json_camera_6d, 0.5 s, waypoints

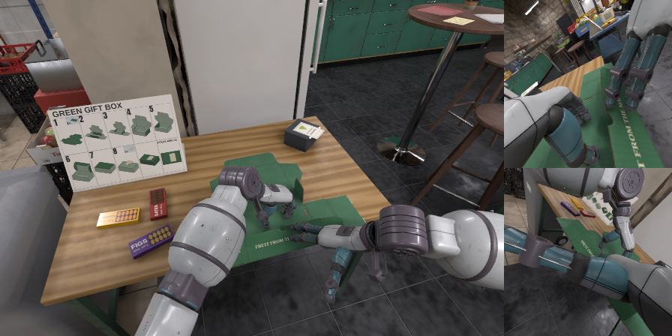R 217 260 712, 8 77 64, -73 -39 56, 119, tips 154 1 39, 38 177 120, 8 197 116. L 80 164 853, 2 73 68, -83 39 -40, 56, tips 22 -20 153, 30 -96 154, 5 -96 154. Base. Camera 1505, -1 -73 -68
{"right": {"position": [0.217, 0.260, 0.712], "rotation": [-0.676, 0.511, -0.531, -0.732, -0.386, 0.561], "gripper": 0.119, "thumb": [0.154, 0.001, 0.039], "index": [0.038, 0.177, 0.120], "middle": [0.008, 0.197, 0.116]}, "left": {"position": [0.080, 0.164, 0.853], "rotation": [0.558, 0.560, -0.612, -0.830, 0.391, -0.398], "gripper": 0.056, "thumb": [0.022, -0.020, 0.153], "index": [0.030, -0.096, 0.154], "middle": [0.005, -0.096, 0.154]}, "base": [0.000, 0.000, 0.000]}

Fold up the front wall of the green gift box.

{"right": {"position": [0.217, 0.263, 0.715], "rotation": [-0.673, 0.510, -0.536, -0.734, -0.372, 0.568], "gripper": 0.119, "thumb": [0.154, 0.001, 0.039], "index": [0.037, 0.177, 0.120], "middle": [0.002, 0.180, 0.136]}, "left": {"position": [0.079, 0.177, 0.865], "rotation": [0.553, 0.563, -0.614, -0.833, 0.399, -0.384], "gripper": 0.056, "thumb": [0.019, -0.021, 0.153], "index": [0.030, -0.098, 0.154], "middle": [0.005, -0.096, 0.154]}, "base": [0.000, 0.000, 0.000]}
